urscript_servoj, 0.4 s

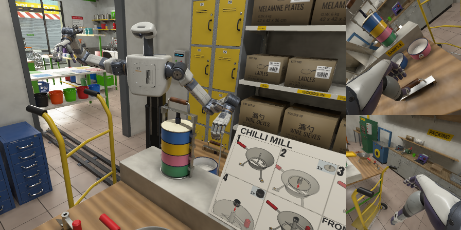R joints 72 106 -31 119 114 -70 31, 385 -384 482, 20 36 -91, 98 -4 20, 96, tips 15 -12 123, 21 106 124, 4 106 125, -13 107 122, -28 104 102. L joints -18 39 49 107 75 -85 -42, 370 523 110, 10 -4 -99, -91 39 -10, 30, tips 15 -24 124, 21 -69 125, 4 -70 126, -13 -70 122, -28 -72 110. Torso joints 730. Base. Camera 1512 574 638, -91 -24 -34, -27 96 2
servoj([1.2604, 1.8505, -0.5412, 2.0733, 1.9963, -1.2278, 0.5436]) # right
rq_move(0) # right
set_thumb([0.015, -0.012, 0.123]) # right
set_index([0.021, 0.106, 0.124]) # right
set_middle([0.004, 0.106, 0.125]) # right
set_ring([-0.013, 0.107, 0.122]) # right
set_little([-0.028, 0.104, 0.102]) # right
servoj([-0.3213, 0.6777, 0.8499, 1.8715, 1.3116, -1.4879, -0.7329]) # left
rq_move(175) # left
set_thumb([0.015, -0.024, 0.124]) # left
set_index([0.021, -0.069, 0.125]) # left
set_middle([0.004, -0.070, 0.126]) # left
set_ring([-0.013, -0.070, 0.122]) # left
set_little([-0.028, -0.072, 0.110]) # left
set_torso([0.730])
set_base([0.000, 0.000, 0.0000])

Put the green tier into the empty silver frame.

servoj([1.2592, 1.8491, -0.5401, 2.0727, 1.9956, -1.2290, 0.5441]) # right
servoj([-0.3238, 0.6477, 0.8174, 1.8390, 1.2884, -1.4481, -0.7796]) # left
rq_move(138) # left
set_thumb([0.015, -0.018, 0.124]) # left
set_index([0.021, -0.076, 0.125]) # left
set_middle([0.004, -0.076, 0.126]) # left
set_ring([-0.013, -0.077, 0.122]) # left
set_little([-0.028, -0.079, 0.110]) # left
set_base([0.000, 0.000, 0.0002])
